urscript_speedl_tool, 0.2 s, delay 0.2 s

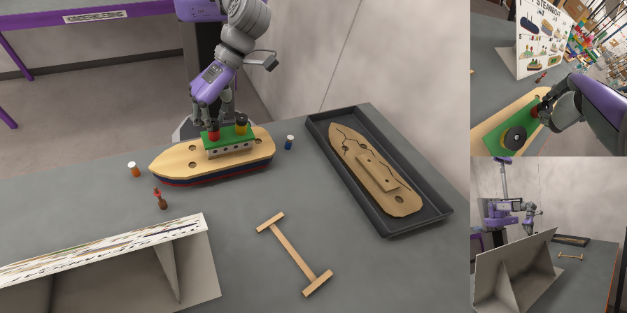R -45 402 421, 1 100 0, -78 1 -63, 21, tips 16 30 121, 24 65 123, 7 67 122, -8 28 65, -17 31 57. Base. Camera 574, 1 79 62, 100 -1 0

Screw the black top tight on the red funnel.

speedl(in_tool([0.000, 0.000, 0.000, 0.00, 0.01, 2.03]), a=5)
rq_move(238)
set_thumb([0.000, 0.000, 0.000])
set_index([0.000, 0.000, 0.000])
set_middle([0.000, 0.000, 0.000])
set_ring([0.000, 0.000, 0.000])
set_little([0.000, 0.000, 0.000])
set_base([0.000, 0.000, 0.00])
